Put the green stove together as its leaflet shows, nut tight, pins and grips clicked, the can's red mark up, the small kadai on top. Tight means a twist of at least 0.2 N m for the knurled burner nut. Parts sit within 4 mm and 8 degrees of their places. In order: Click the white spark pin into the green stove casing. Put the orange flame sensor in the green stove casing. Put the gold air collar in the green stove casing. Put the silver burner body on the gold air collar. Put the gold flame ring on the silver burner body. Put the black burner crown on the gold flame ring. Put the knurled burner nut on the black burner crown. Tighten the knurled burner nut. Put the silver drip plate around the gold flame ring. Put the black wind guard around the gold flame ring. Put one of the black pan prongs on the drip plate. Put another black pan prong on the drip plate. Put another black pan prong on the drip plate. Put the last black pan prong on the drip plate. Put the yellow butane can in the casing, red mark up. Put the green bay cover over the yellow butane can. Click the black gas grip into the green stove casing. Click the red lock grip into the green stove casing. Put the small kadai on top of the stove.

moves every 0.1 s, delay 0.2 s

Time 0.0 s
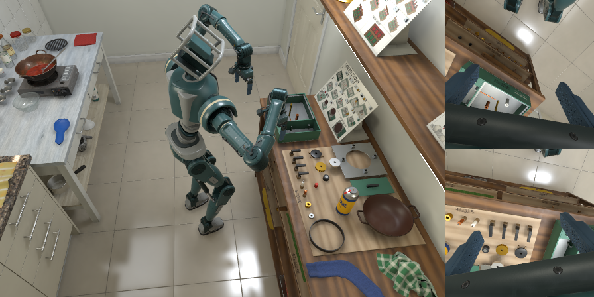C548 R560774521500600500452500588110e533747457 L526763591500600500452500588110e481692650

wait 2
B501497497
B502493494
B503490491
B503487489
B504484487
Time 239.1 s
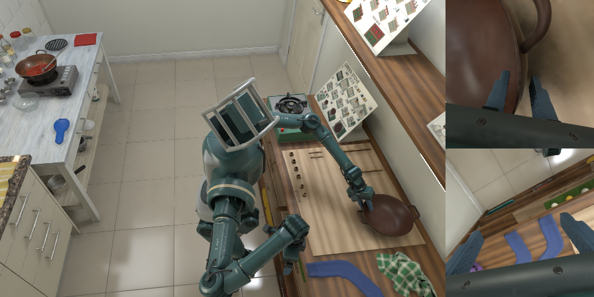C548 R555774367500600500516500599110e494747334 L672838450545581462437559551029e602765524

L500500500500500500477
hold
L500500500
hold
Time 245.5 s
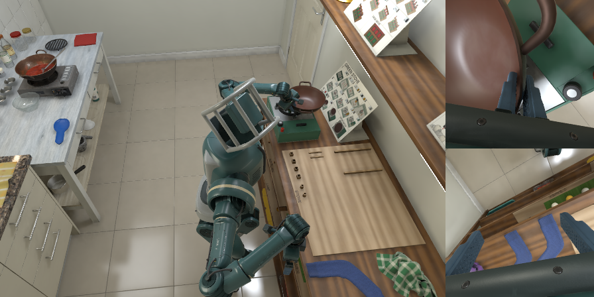C548 R555774368500600500516500599110e494747334 L595801596539586531437550441010e502770596

L489515517502492499500e491505494
L496518505e495501497
Re501501499 L500515501e498500498
L500507499503500498500e500500498
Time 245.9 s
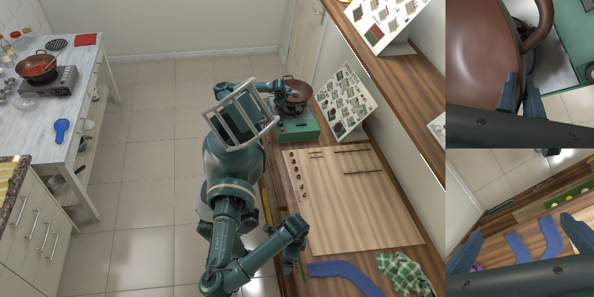C548 R555774368500600500516500599110e495748333 L589806605533587537447549431010e497771594

Le501501500
hold
L500497500503500498500
L500497500504500498500
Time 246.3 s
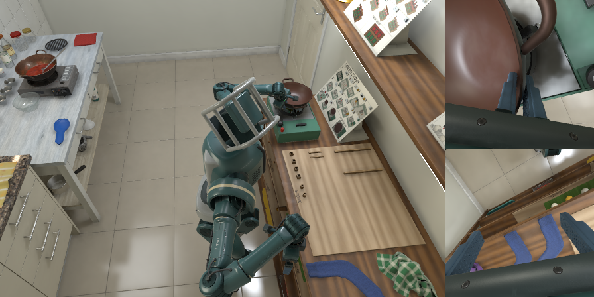C548 R555774368500600500516500599110e494747334 L589809605533587537447550431010e497771593

hold
L500496500503500499500
L500496500503500499500
hold
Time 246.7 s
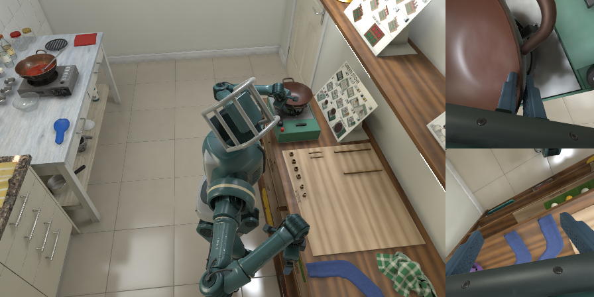C548 R555774368500600500516500599110e494747334 L589809605533586539447551432010e497771594

L500497499503500498500
L499499499504500498500
L499500499e499502498
Le499503498
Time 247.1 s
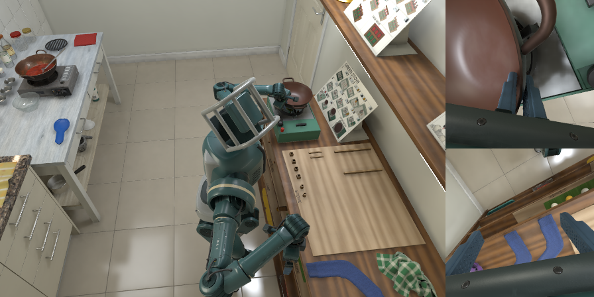C548 R555774368500600500516500599110e494747334 L589809605533586540447552433010e497771594

hold
hold
hold
L499498500
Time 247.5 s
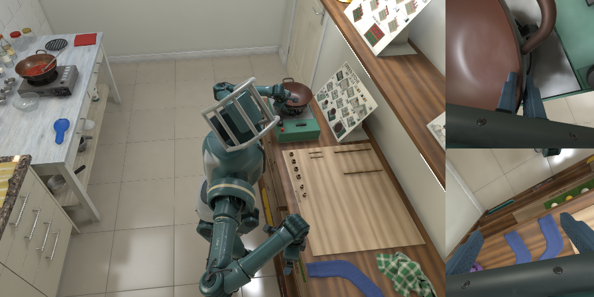C548 R555774368500600500516500599110e494747334 L589810605533585540447552433010e497771593

hold
L498497501
L499497501
hold
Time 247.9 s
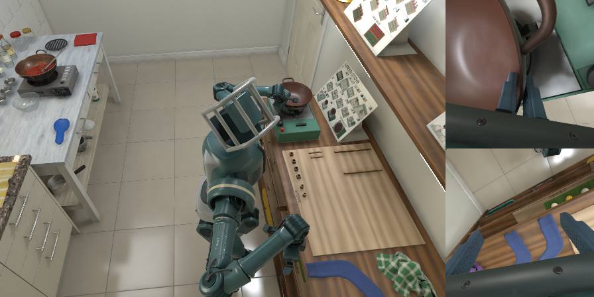C548 R555774368500600500516500599110e494747334 L589810605533585540447552433010e497771593

hold
L501498499
L501499498
hold
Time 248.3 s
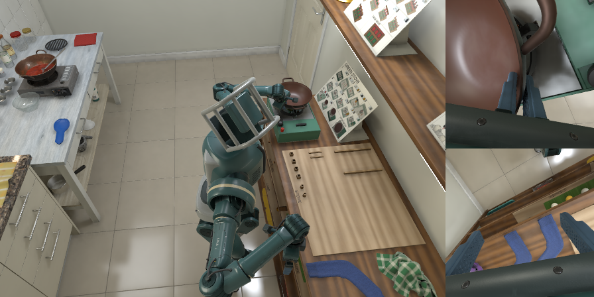C548 R555774368500600500516500599110e494747334 L589810605533585541447552433010e497771593

hold
hold
L501500500500501500517
hold
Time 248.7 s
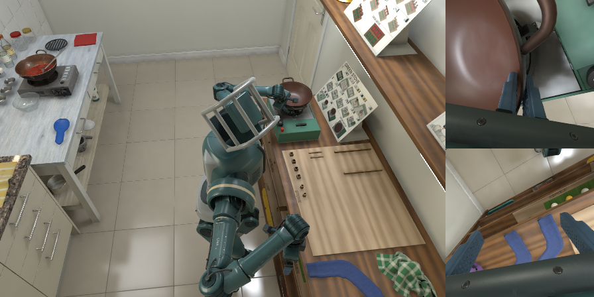C548 R555774368500600500516500599110e494747334 L589810605533585541447552433009e497771593

hold
hold
hold
hold
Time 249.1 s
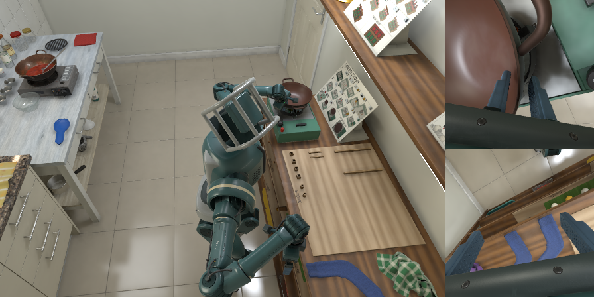C548 R555774367500600500516500599110e494747334 L589810605533585540446552434026e497771593

hold
hold
hold
hold
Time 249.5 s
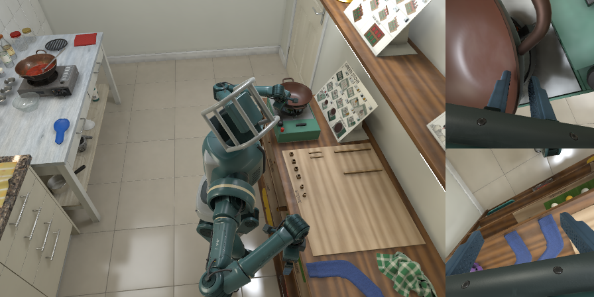C548 R555774367500600500516500599110e494747334 L589810605533585541447553434026e497771593

hold
L500501499
hold
hold
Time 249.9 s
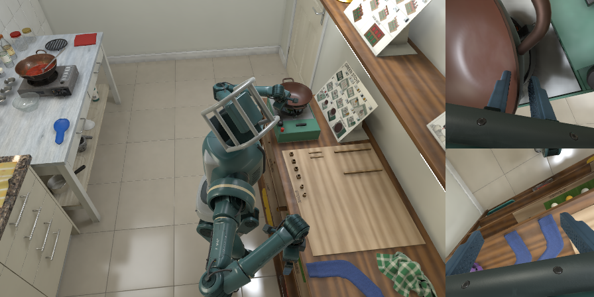C548 R555774367500600500516500599110e494747334 L589810605533585541447552434026e497771593

hold
L497493497
L495486493
L492480491e498502498
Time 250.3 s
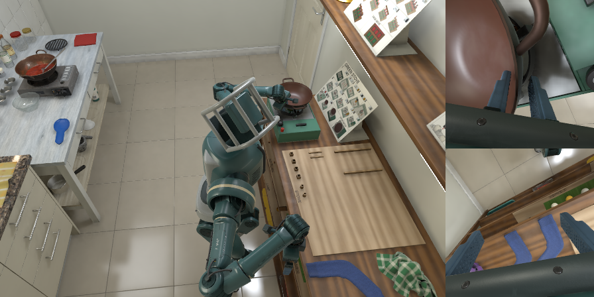C548 R555774367500600500516500599110e494747334 L589810604533585541447552434026e497771593

L492477490e500504498
L490471486e500502499
L488464483500500500534e502499501
L489457485e507491504
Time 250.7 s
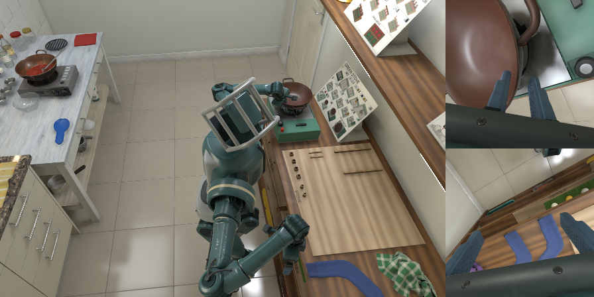C548 R555774367500600500516500599110e494747334 L585800600533585541447553434026e496772593

L492454489e510480507
L495461494e508476507
L497473497e504480505
L499487499e502487502
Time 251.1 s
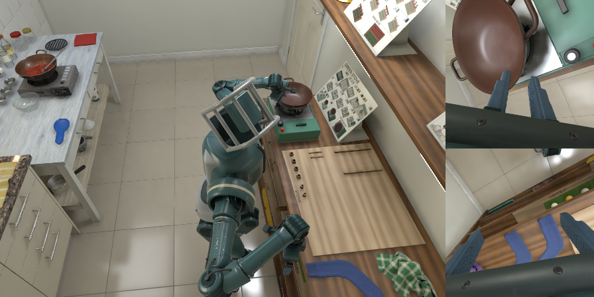C548 R555774367500600500516500599110e494746334 L581782595533585541447553434033e498766595

L500496500e501497501
Le500500500
L500500500
hold
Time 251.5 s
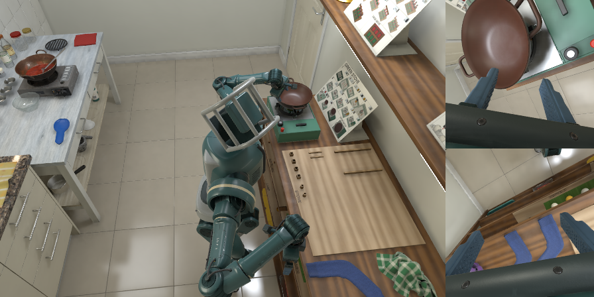C548 R555774367500600500516500599110e494747334 L581779595533585541447553434060e498763595

hold
hold
hold
hold
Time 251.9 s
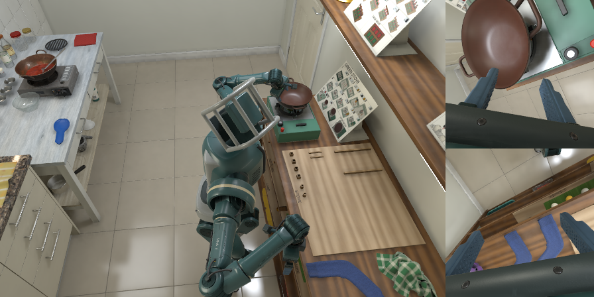C548 R555774367500600500516500599110e494747334 L581779595533585541447553434060e498763595

hold
hold
hold
hold
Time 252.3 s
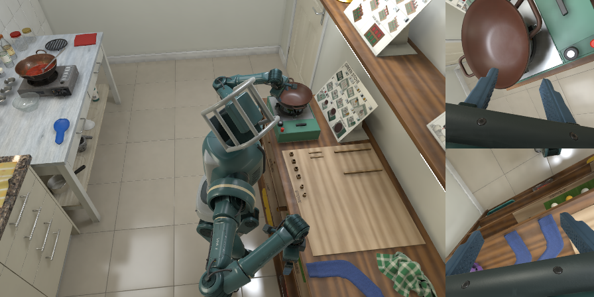C548 R555774367500600500516500599110e494747334 L581779595533585541447553434060e498763595

hold
hold
hold
hold
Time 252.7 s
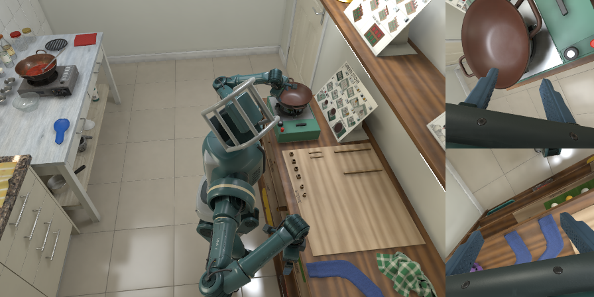C548 R555774367500600500516500599110e494747334 L581779595533585541447553434060e498763595

hold
hold
hold
hold
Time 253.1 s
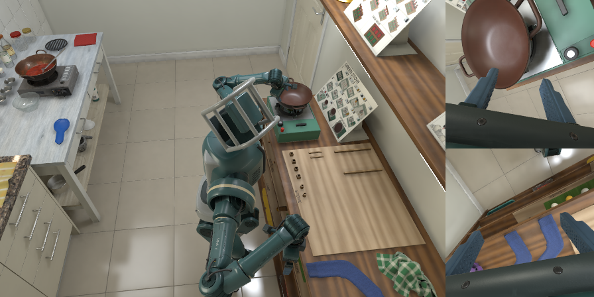C548 R555774367500600500516500599110e494747334 L581779595533585541447553434060e498763595

done
